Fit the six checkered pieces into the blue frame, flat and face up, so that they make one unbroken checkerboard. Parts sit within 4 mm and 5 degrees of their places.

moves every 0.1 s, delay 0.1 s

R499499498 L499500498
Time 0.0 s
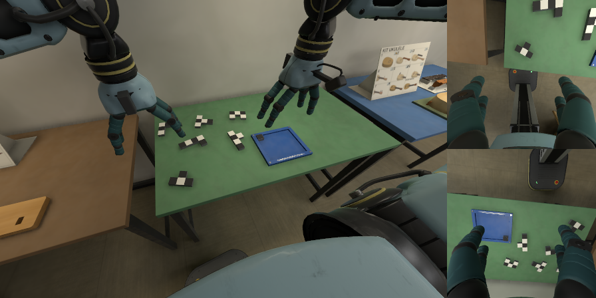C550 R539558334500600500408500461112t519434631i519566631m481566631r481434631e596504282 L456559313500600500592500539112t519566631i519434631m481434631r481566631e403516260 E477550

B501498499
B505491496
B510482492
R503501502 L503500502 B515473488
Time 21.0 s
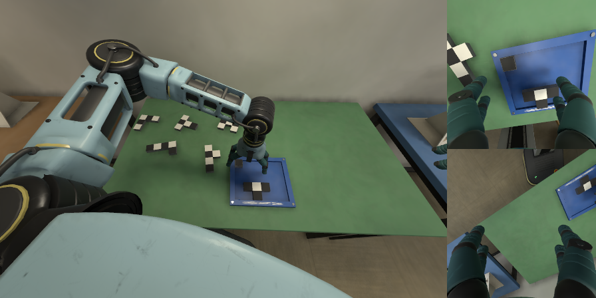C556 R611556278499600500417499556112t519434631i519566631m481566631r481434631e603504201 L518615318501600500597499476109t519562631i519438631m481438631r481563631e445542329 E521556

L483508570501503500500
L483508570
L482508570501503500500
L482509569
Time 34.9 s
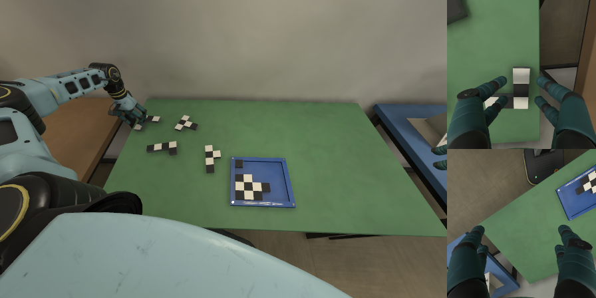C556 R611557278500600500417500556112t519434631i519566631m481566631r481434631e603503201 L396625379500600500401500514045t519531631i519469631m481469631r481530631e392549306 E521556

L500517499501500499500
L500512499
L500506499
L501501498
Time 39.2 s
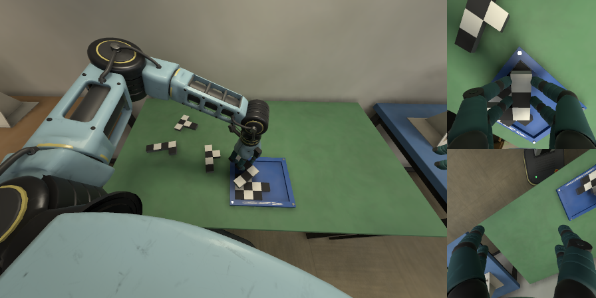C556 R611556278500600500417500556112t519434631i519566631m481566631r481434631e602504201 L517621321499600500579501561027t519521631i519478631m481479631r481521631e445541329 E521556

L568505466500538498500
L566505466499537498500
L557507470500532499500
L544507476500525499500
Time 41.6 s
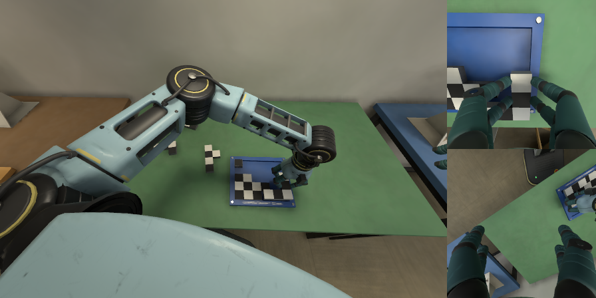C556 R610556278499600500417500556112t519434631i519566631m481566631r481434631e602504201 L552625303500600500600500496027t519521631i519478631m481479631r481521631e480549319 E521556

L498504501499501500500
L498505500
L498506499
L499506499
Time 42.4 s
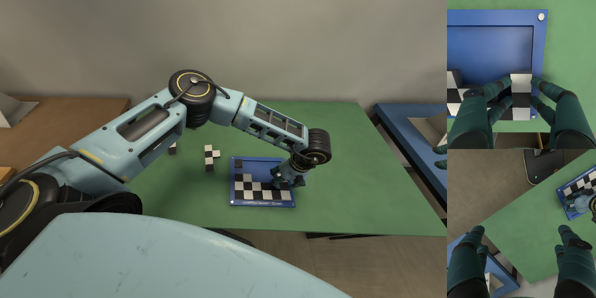C556 R610556278499600500417500556112t519434631i519566631m481566631r481434631e602504201 L552628303500600499600500495027t519521631i519478631m481479631r481521631e480551319 E521556

L499504499
hold
hold
hold
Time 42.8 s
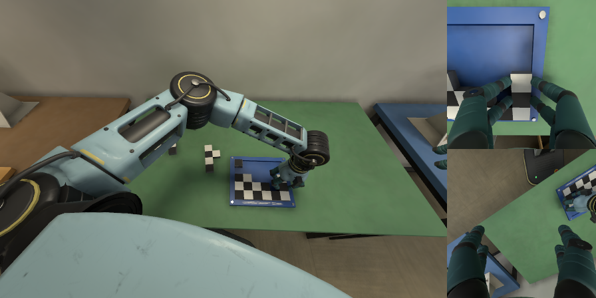C556 R610556278499600500417500556112t519434631i519566631m481566631r481434631e602504201 L552630303500600499600500495027t519521631i519478631m481479631r481521631e480552319 E521556

Lt500495498i500509497m500509497r500491497
Lt500498499i500503499m500503499r500497499
Lt500501500i500499500m500499500r500501500
Lt500503500i500497500m500497500r500503500
Lt500505500i500495500m500495500r500505500
Lt500508500i500492500m500493500r500508500
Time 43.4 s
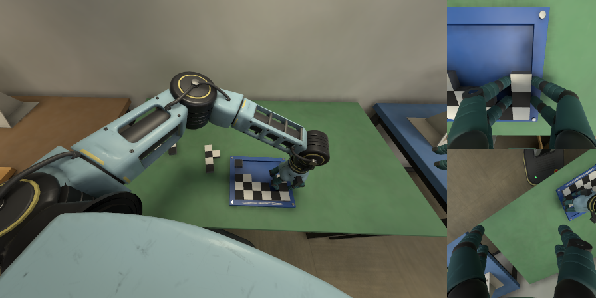C556 R610556278499600500417500556112t519434631i519566631m481566631r481434631e602504201 L552630303500600499600500495029t519522631i519477631m481477631r481523631e480552319 E521556

Li500495500r500506500
hold
hold
hold
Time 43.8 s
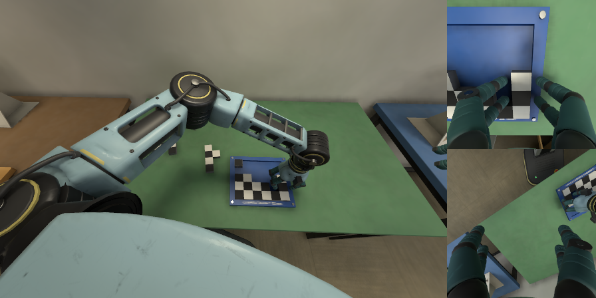C556 R610556278499600500417500556112t519434631i519566631m481566631r481434631e602504201 L552630303500600499600500495044t519530631i519470631m481470631r481530631e480552319 E521556

L498489499i500499500
L496479500
L483475504500499500500
L467478509500498500500
L447484516500496500500
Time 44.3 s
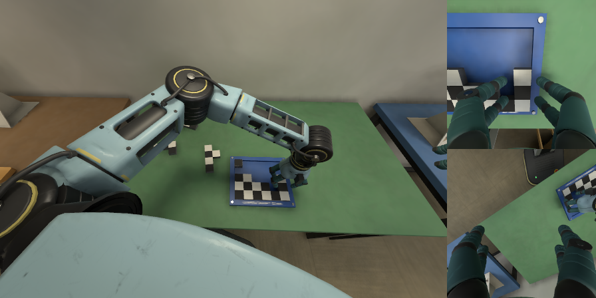C556 R610556278499600500417499556112t519434631i519566631m481566631r481434631e602504201 L551626303500600499600500495044t519530631i519470631m481470631r481530631e478549320 E521556

L433488519500496501500e441482521
L425493521500495501500
L423496522500495501500
L423499522500495501500
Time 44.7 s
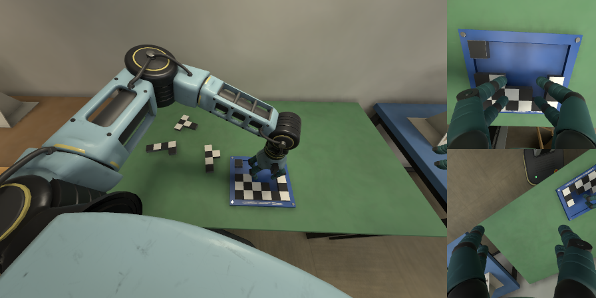C556 R610556278499600500417499556112t519434631i519566631m481566631r481434631e602504201 L530620310501600500600499500045t519530631i519470631m481470631r481530631e458542328 E521556

L422501521500496501500
L422504521500496502500
L424507521500495502500e426501483
L434510518e440503481
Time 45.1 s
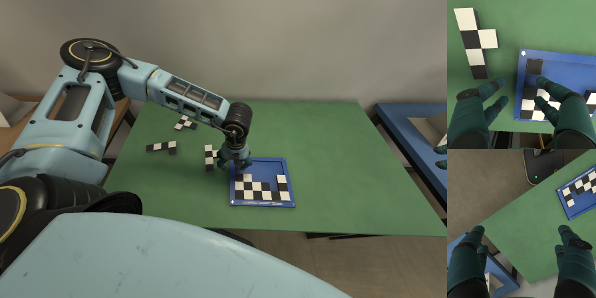C556 R611556278499600500417499556112t519434631i519566631m481566631r481434631e603504201 L503620318501600501600499506045t519530631i519470631m481470631r481530631e430541328 E521556

L448512514500497501500e452505481
L469509508500498501500e472504488
L485505503e488502494
hold
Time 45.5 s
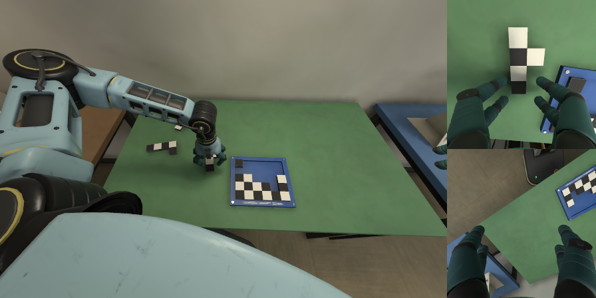C556 R611556278499600500417499556112t519434631i519566631m481566631r481434631e603504201 L485623323501600501600499510045t519530631i519470631m481470631r481530631e412543321 E521556

hold
hold
hold
hold
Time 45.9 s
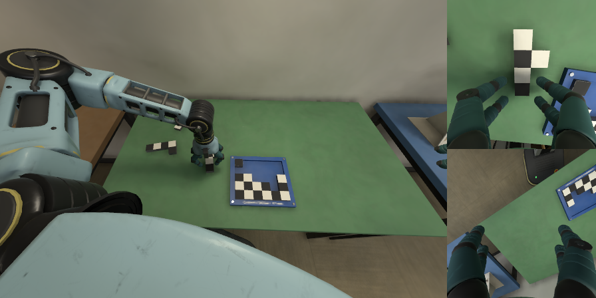C556 R611556278499600500417500556112t519434631i519566631m481566631r481434631e603503201 L483623324500600501599500510045t519530631i519470631m481470631r481530631e411542321 E521556

L500512499
L501523499499500500500
L500526499
L500519499
L499510499
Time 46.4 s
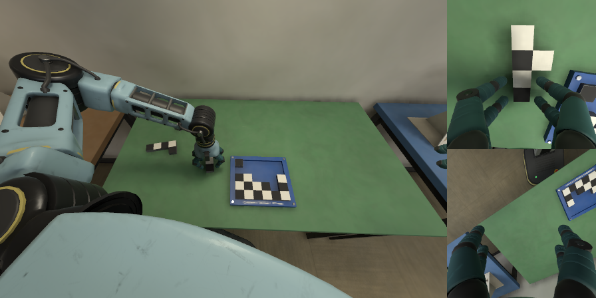C556 R611556278499600500417500556112t519434631i519566631m481566631r481434631e603503202 L484628324500600500599500510045t519530631i519470631m481470631r481530631e413544322 E521556

L499504499
hold
hold
hold
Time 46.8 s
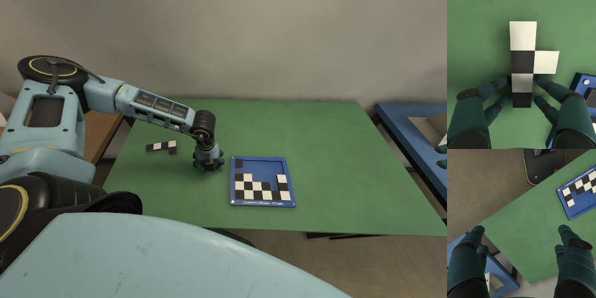C556 R611556278499600500417500556112t519434631i519566631m481566631r481434631e603503201 L483632324500600500599500510045t519530631i519470631m481470631r481530631e414546323 E521556

hold
hold
L500500499
hold
hold
L500499499
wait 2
Lt500489500i500511500m500512500r500489500
hold
Lt500489500i500511500m500512500r500489500
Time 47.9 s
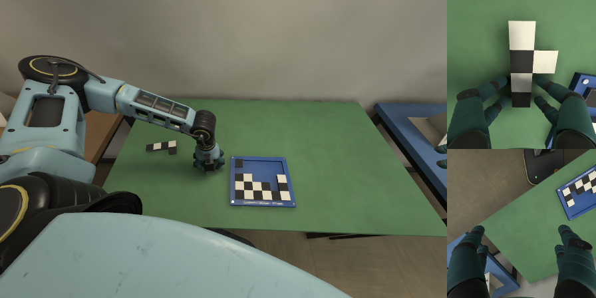C556 R611556278499600500417500556112t519434631i519566631m481566631r481434631e603503201 L484632324500600500599500510041t519528631i519471631m481472631r481528631e414545323 E521556

Li500505500m500505500r500495500
Lt500498499i500504498m500505498r500496498
Lt500495498i500510497m500511496r500491497
Lt500493497i500513495m500514494r500488495
Li500512496m500513495r500488496
Lm500512496
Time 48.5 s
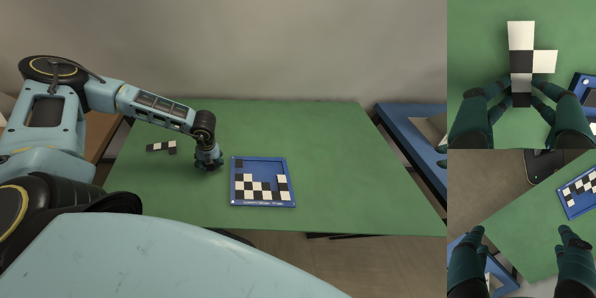C556 R611556278499600500417500556112t519434631i519566631m481566631r481434631e603503201 L484632324500600500599500510027t519521631i519478631m481479631r481522631e414545323 E521556

Li500511497
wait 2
L499490500
L501480499500498500500
L510471498501491500500
L522470495500481500500
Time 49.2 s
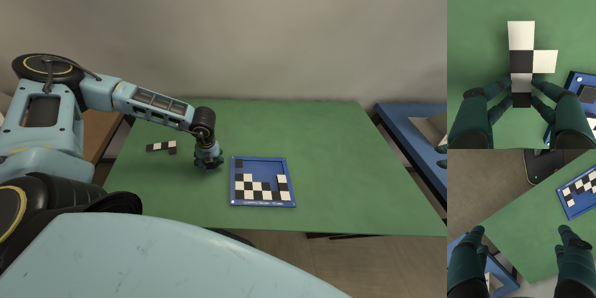C556 R611556278499600500417500556112t519434631i519566631m481566631r481434631e603503201 L484628324500600500599500512027t519521630i519478631m481479631r481522631e413544322 E521556

L537475493500470500500
L547483492500462500500e545491516
L552490491500457500500e552493515
L553495491500455499500
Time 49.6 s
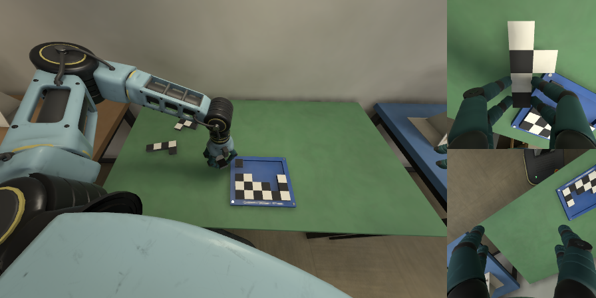C556 R611556278500600500417500556112t519434631i519566631m481566631r481434631e603504201 L497620322499600500588500547027t519521630i519478631m481479631r481522631e422541326 E521556

L553499490500455499500
L552501490501455499500
L552504490501455499500
L551507491501456499500
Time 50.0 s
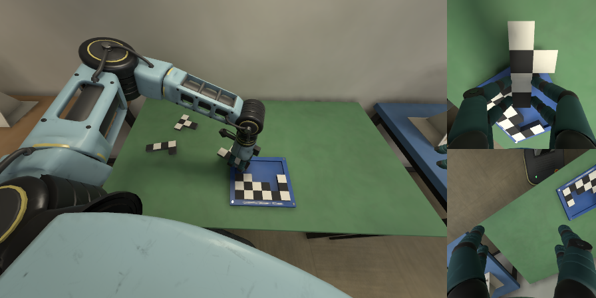C556 R611556278500600500417500556112t519434631i519566631m481566631r481434631e602503201 L516619319499600500550500587027t519521630i519478631m481479631r481522631e442541329 E521556

L545510492501462499500
L535513494501470499500
L520510496501482498500
hold
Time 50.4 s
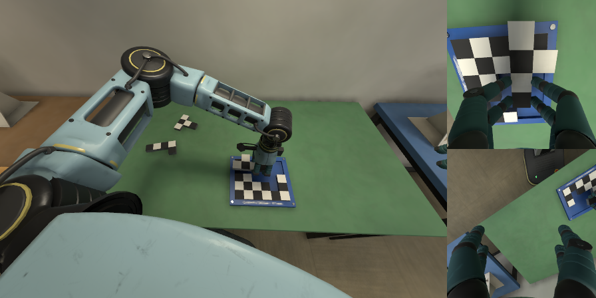C556 R611556278499600500417500556112t519434631i519566631m481566631r481434631e602503201 L531623316499600500508500600027t519521630i519478631m481479631r481522631e458544328 E521556

hold
hold
L499499500500500500500
hold
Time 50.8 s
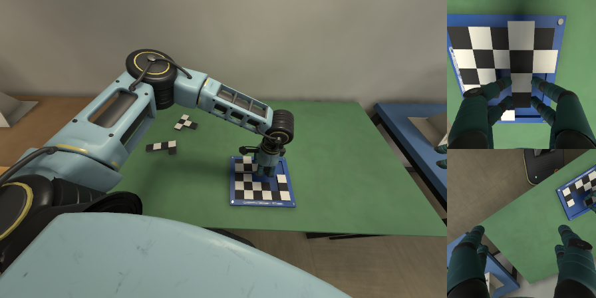C556 R611556278499600500417500556112t519434631i519566631m481566631r481434631e602503201 L533624316500600501504499600027t519521630i519478631m481479631r481522631e460545327 E521556

hold
hold
hold
hold
hold
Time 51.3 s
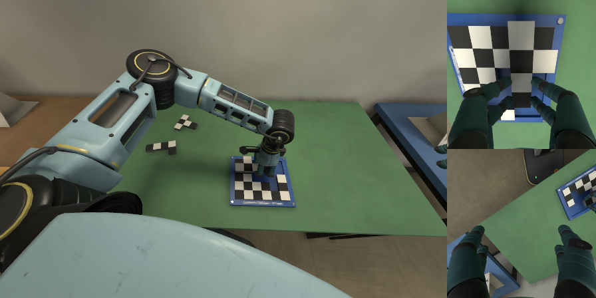C556 R611556278499600500417499556112t519434631i519566631m481566631r481434631e602503201 L533624316500600501504499600027t519521630i519478631m481479631r481522631e460545327 E521556

hold
L498500500
hold
hold
L498499499
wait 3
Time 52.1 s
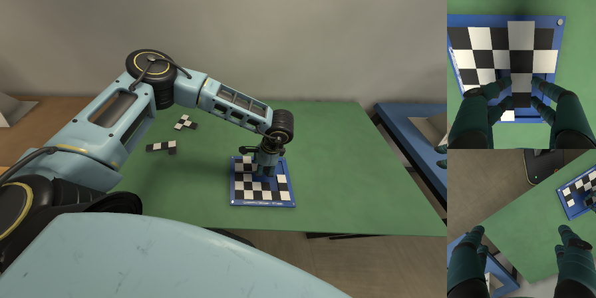C556 R611556278499600500417500556112t519434631i519566631m481566631r481434631e602503201 L532624316500600501504499600027t519521630i519478631m481479631r481522631e460545327 E521556

L500502499
L500504499500501500500
L500505499
L499505500
L499505500
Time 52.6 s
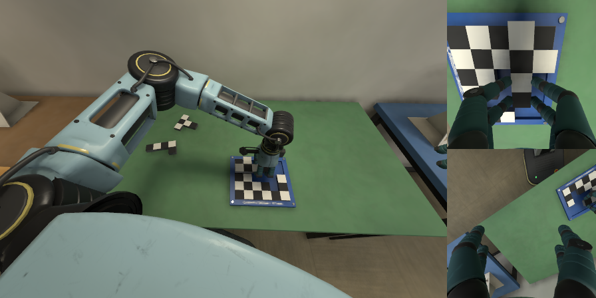C556 R611556278499600500417500556112t519434631i519566631m481566631r481434631e602503201 L533625316500600500505500600027t519521630i519478631m481479631r481522631e461546327 E521556

L499506500
L499506499
L499506499
L498505499
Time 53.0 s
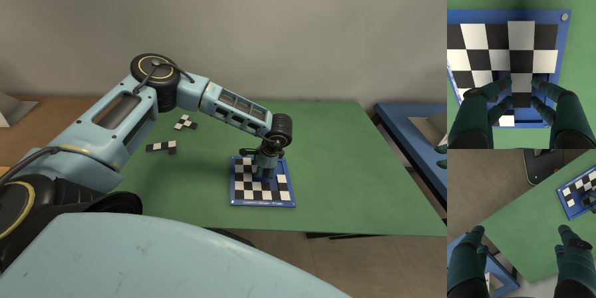C556 R611556278499600500417500556112t519434631i519566631m481566631r481434631e602503201 L533628316500600500505500600027t519521630i519478631m481479631r481522631e461547327 E521556

L498505500
L498505500
L499505500
L499504499
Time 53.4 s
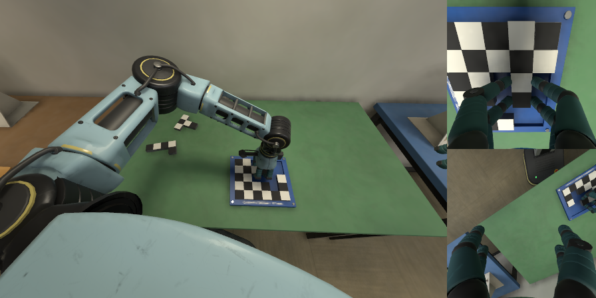C556 R611556278499600500417500556112t519434631i519566631m481566631r481434631e602503201 L533630316500600501505499600027t519521630i519478631m481479631r481522631e461548327 E521556

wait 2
Lt500495499i500508498m500508498r500491498
Lt500498499i500503499m500503499r500497499
Lt500501500i500499500m500499500r500501500
Lt500503500i500497500m500497500r500503500
Lt500505500i500495500m500495500r500505500
Lt500507500i500492500m500492500r500507500
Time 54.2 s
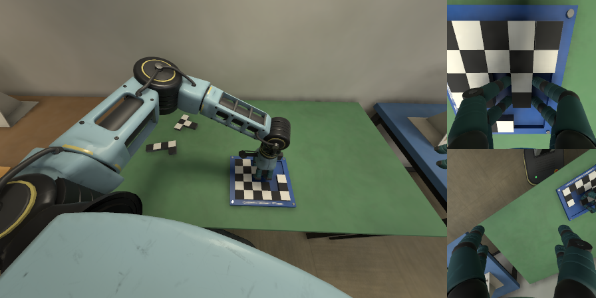C556 R611556278499600500417500556112t519434631i519566631m481566631r481434631e602503201 L533630316500600501505499600030t519523630i519477631m481477631r481524631e462549327 E521556

Li500494500r500505500
Lm500496500
hold
hold
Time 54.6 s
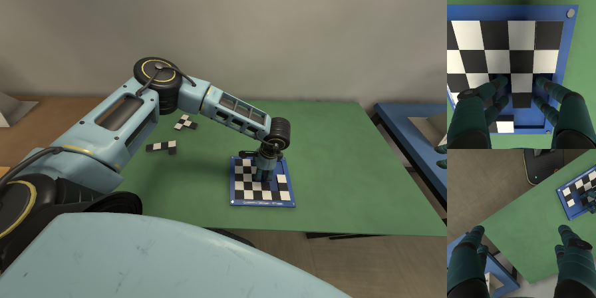C556 R611556278499600500417500556112t519434631i519566631m481566631r481434631e602503201 L533631316500600501505499600044t519530630i519470631m481470631r481529631e462549327 E521556

L499489500m500499500r500501500
L497478501
L486473509500502500500
L473475521500503500500
L458481534500505500500e456487506
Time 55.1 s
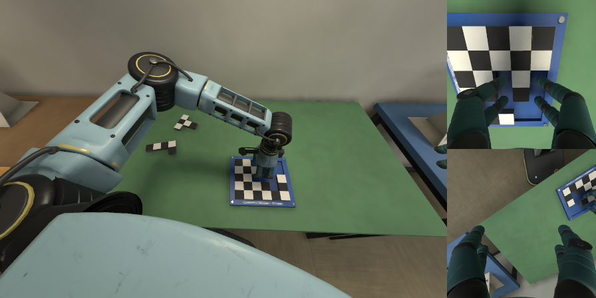C556 R611556278499600500417499556112t519434631i519566631m481566631r481434631e602503201 L531625317500600501505499600044t519530630i519470631m481470631r481530631e459546328 E521556

L447487543500506500500e448490504
L441492547500507500500e443491500
L440495548500507501500
L440497548500507501500
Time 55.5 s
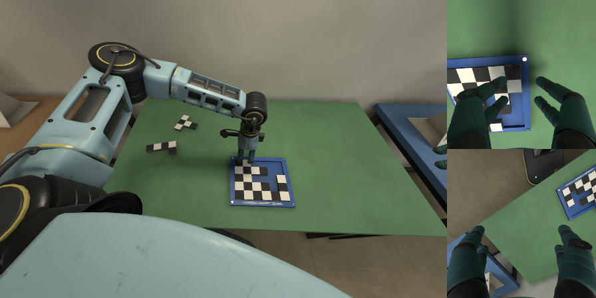C556 R611556278499600500417499556112t519434631i519566631m481566631r481434631e603504201 L515620331501600501512499599044t519530630i519470631m481470631r481530631e442542329 E521556

L440498549500507501500
L439500549500507501500
L439501549500507501500
L439502549500508501500
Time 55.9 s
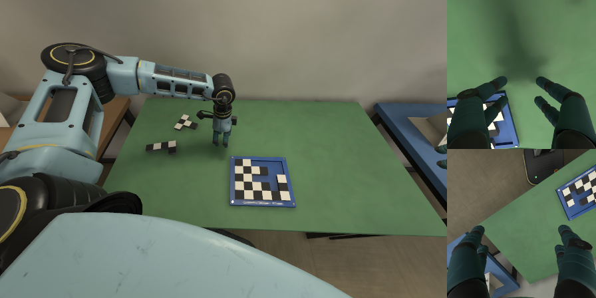C556 R611556278499600500417499556112t519434631i519566631m481566631r481434631e603504201 L497619346501600500520500598044t519530630i519470631m481470631r481530631e424542326 E521556

L439503549500508501500e475504490
L439505548501507501500e480503491
L441507547501507500500e487503494
L449509541501506500500e493506497
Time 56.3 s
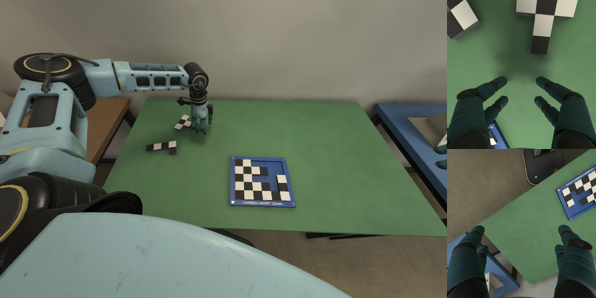C556 R611556278499600500417499556112t519434631i519566631m481566631r481434631e603504201 L474620366501600499530500595044t519530630i519470631m481470631r481530631e414545322 E521556

L460510533501505501500
L476507520
L489504508
hold
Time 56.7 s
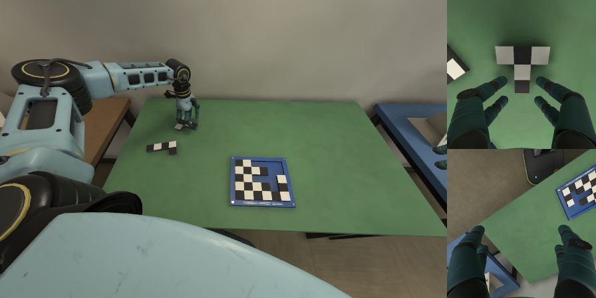C556 R611556278500600500417500556112t519434631i519566631m481566631r481434631e603504201 L459624378501600499536500593044t519530630i519470631m481470631r481530631e412547321 E521556

hold
hold
hold
hold
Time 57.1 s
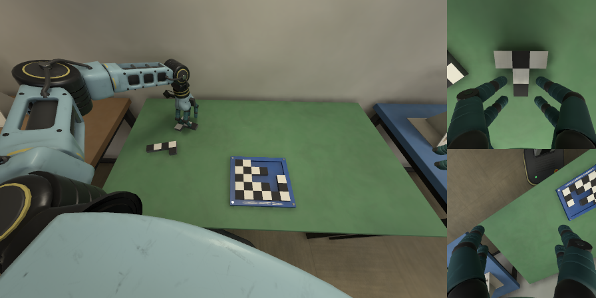C556 R611556278499600500417500556112t519434631i519566631m481566631r481434631e603504201 L458624379500600500536500593044t519530630i519470631m481470631r481530631e412547321 E521556

hold
L501499499
hold
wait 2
L500504498
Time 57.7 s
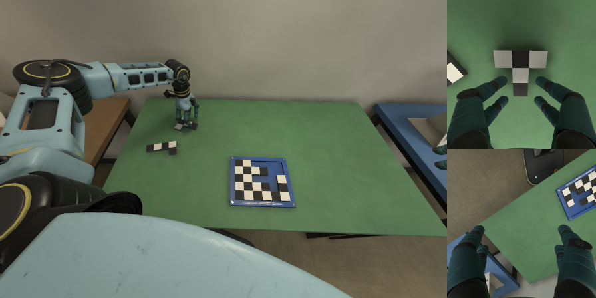C556 R611556278499600500417500556112t519434631i519566631m481566631r481434631e603504201 L458624379500600500536500593044t519530630i519470631m481470631r481530631e412547321 E521556

L501508497500500499500
L501514497
L500517497
L500517499
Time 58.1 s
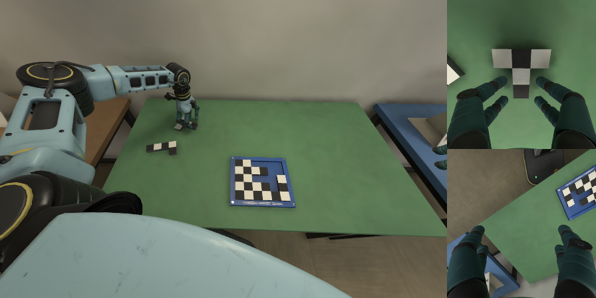C556 R611556278499600500417500556112t519434631i519566631m481566631r481434631e603504201 L459627378501600500536500593044t519530630i519470631m481470631r481530631e412548322 E521556

L499514499
L499508499
hold
hold
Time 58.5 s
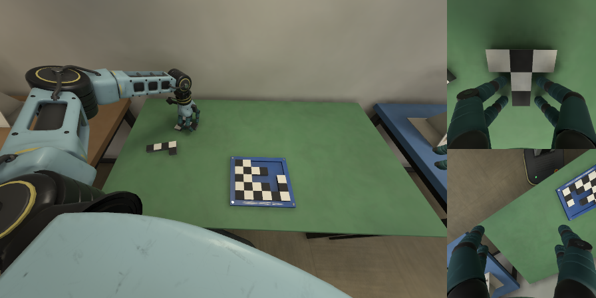C556 R611556278499600500417500556112t519434631i519566631m481566631r481434631e603504201 L459632378501600500536500593044t519530630i519470631m481470631r481530631e413550322 E521556

L500500499
hold
Lt500495500i500505500m500506500r500494500
Lt500489500i500511500m500512500r500488500
Lt500489500i500511500
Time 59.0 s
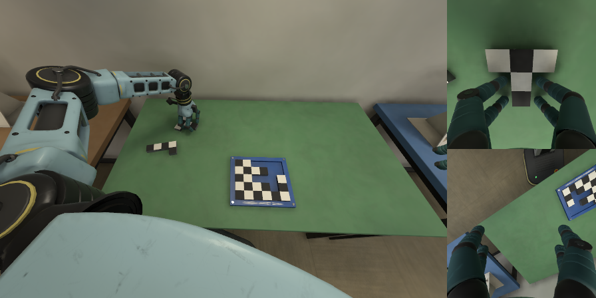C556 R611556278499600500417500556112t519434631i519566631m481566631r481434631e603504201 L459632378501600500536500593040t519528631i519472631m481472631r481528631e413550322 E521556

Lt500489500i500511500m500512500r500488500
Lt500501500i500501499m500502499r500498499
Lt500498498i500507497m500507497r500494497
Lt500494497i500512495m500512495r500489495
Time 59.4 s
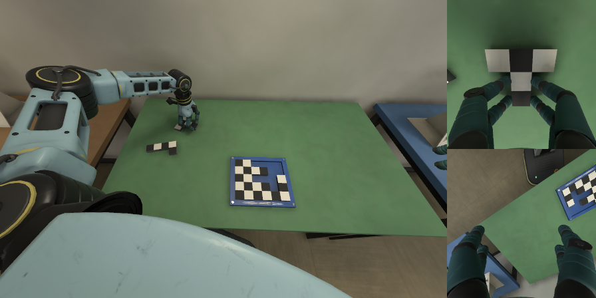C556 R611556278499600500417500556112t519434631i519566631m481566631r481434631e603504201 L459632378501600500536500593029t519522631i519477631m481477632r481522632e413550322 E521556

Lm500513496r500488496
Lt500493498i500511497m500511496
Li500510497
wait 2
L499489499
L501480498500501500500
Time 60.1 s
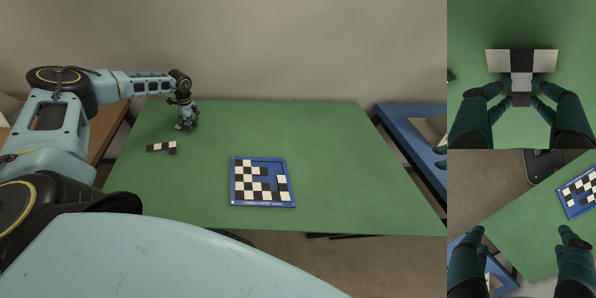C556 R611556278499600500417500556112t519434631i519566631m481566631r481434631e603504201 L459632378501600500536500593027t519522630i519479630m481479630r481522631e413550322 E521556

L508472491500509500500
L518472482500519500500
L528478472500530500500
L536485466500538500500
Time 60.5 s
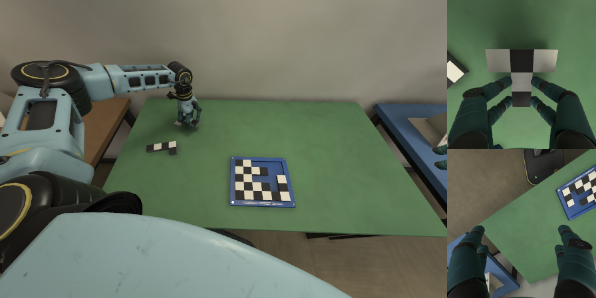C556 R611556278499600500417500556112t519434631i519566631m481566631r481434631e603504201 L462623374501600500549499587027t519522630i519479630m481479630r481522631e411547321 E521556

L540491462500543500500
L541494461499545500500e514494507
L541496460499545500500
L541497460499545500500
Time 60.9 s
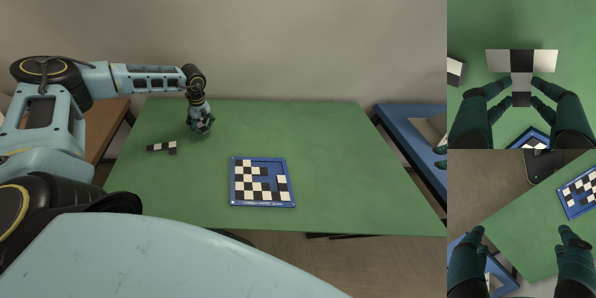C556 R611556278499600500417500556112t519434631i519566631m481566631r481434631e603504201 L476620362500600500586500551027t519522630i519479630m481479630r481522631e413545322 E521556

L541498460500545500500
L541498460500545500500
L541499460500544500500
L541499460499544500500
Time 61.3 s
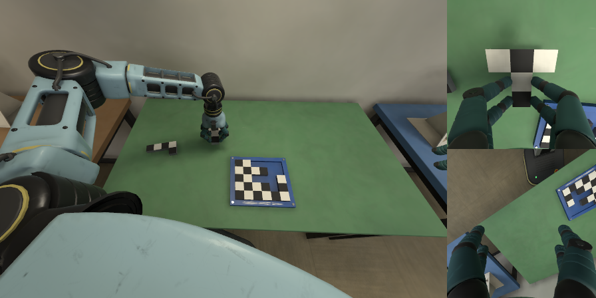C556 R611557278500600500417500556112t519434631i519566631m481566631r481434631e603504201 L491620348500600500600500498027t519522630i519479630m481479630r481522631e419544325 E521556

L541500460499544499500e534499509
L540501460499544499500e535497507
L540501461500544499500e537498506
L540502461500545500500
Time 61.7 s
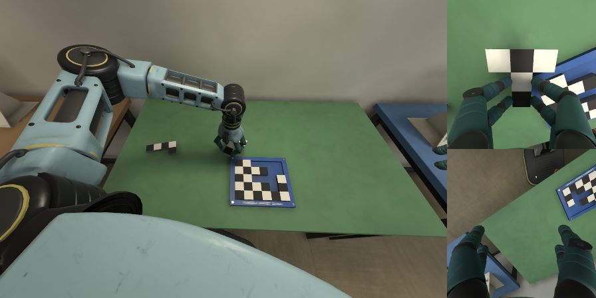C556 R611556278500600500417500556112t519434631i519566631m481566631r481434631e603503201 L506619334499600500584500446027t519522630i519479630m481479630r481522631e431543328 E521556

L540502461500545499500
L540504460500544499500
L540505461500544499500
L539506462500543500500
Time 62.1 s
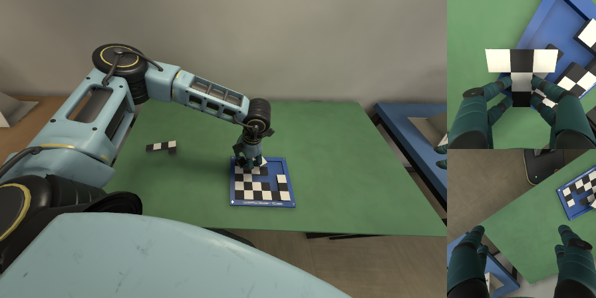C556 R611556278499600500417500556112t519434631i519566631m481566631r481434631e602503201 L520621320499600500543501410027t519522630i519479630m481479630r481522631e445544329 E521556

L534508467499538500500
L527508473499529499500
L515506484500517498500
L505503493500508498500
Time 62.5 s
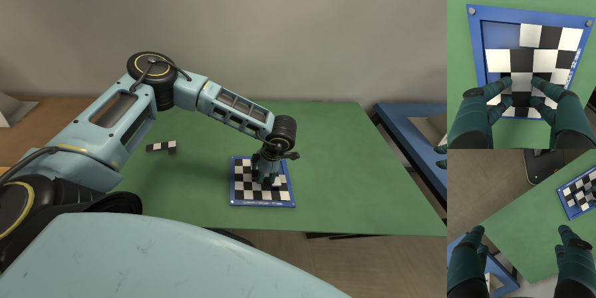C556 R611556278499600500417500556112t519434631i519566631m481566631r481434631e602503201 L531623310498600500504500400027t519522630i519479630m481479630r481522631e460546327 E521556

hold
hold
L499499499
hold
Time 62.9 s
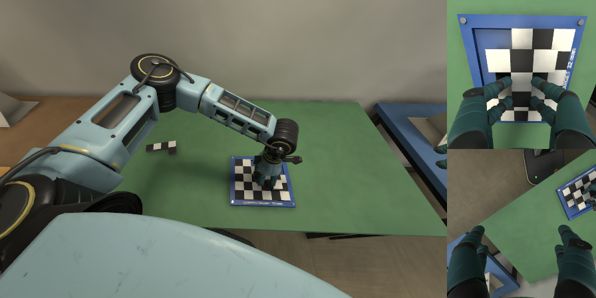C556 R611556278499600500417500556112t519434631i519566631m481566631r481434631e602503201 L533624308500600500497500400027t519522630i519479630m481479630r481522631e462547327 E521556

hold
hold
L498499500
hold
hold
